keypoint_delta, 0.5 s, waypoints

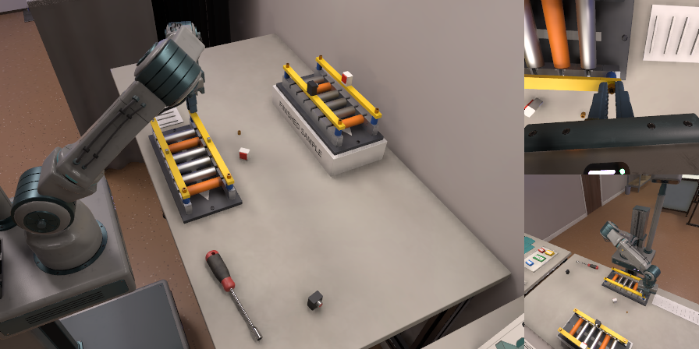R -202 746 996, 0 100 0, -53 0 85, 9. Base. Camera 843, 0 72 69, 100 -1 0

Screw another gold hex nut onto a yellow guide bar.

R500500500472500508528500491 B500500500
